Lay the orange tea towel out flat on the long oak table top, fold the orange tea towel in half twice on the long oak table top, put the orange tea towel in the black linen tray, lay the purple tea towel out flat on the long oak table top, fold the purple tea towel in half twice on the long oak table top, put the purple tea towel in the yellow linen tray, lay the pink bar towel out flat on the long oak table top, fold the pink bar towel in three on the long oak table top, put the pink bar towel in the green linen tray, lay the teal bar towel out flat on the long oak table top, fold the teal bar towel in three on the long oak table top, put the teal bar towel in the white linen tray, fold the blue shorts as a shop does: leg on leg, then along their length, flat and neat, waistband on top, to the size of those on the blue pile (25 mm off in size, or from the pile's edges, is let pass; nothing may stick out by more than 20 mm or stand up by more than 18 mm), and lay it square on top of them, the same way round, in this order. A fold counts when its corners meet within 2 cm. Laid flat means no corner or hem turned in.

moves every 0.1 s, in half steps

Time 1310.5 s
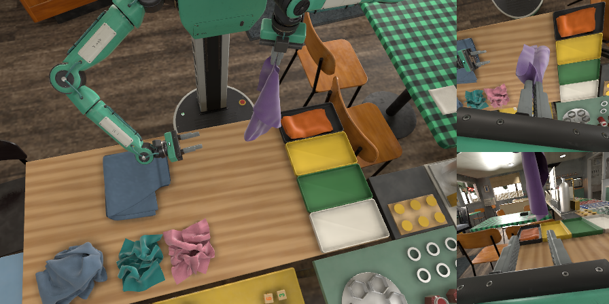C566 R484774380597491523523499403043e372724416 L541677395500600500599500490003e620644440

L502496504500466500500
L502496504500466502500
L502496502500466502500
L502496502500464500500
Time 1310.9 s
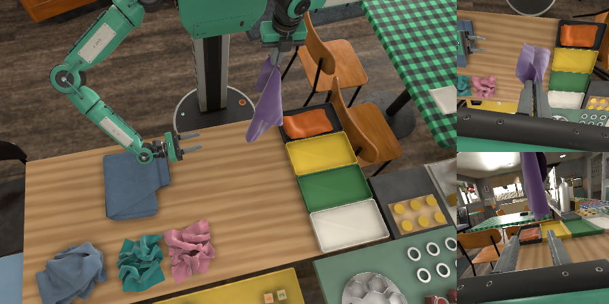C566 R484774380597491523523500403043e372724416 L541677394499600500599501515003e620643441

L502496504500464500500
L502496504500466500500e497486508
L502496504500466500500e497484508
L502496504500464500500e495488506
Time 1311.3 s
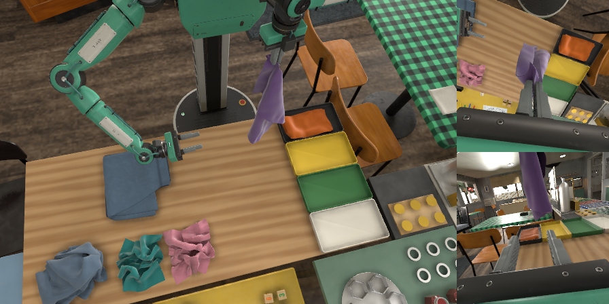C566 R484774380597491523523499403043e372724416 L541676395500600500591500541003e619639443

L502496502500464500500e496490504
L502496502500464500500e496490504
L502494502500464500500e497488506
L502496504500464500500
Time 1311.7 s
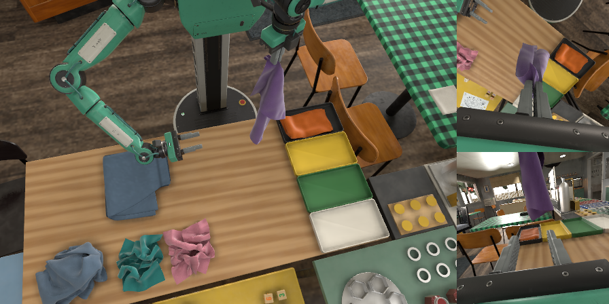C566 R484774380597491523523499403043e372724416 L541676394500600500577500564003e618637444

L502496504498464500500
L502496504498464500500
L502496502500464502500
L504496502500464502500
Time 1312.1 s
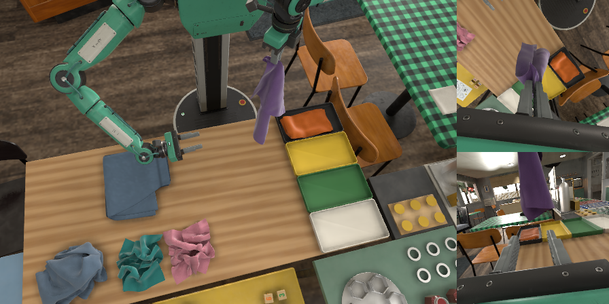C566 R484774380597491523523499403043e372724416 L541676394500600500557501582003e618634446

L504496504500464500500
L502494504500464500500e493484509
L502494504500464500500e493484509
L502494504500464500500e493488507
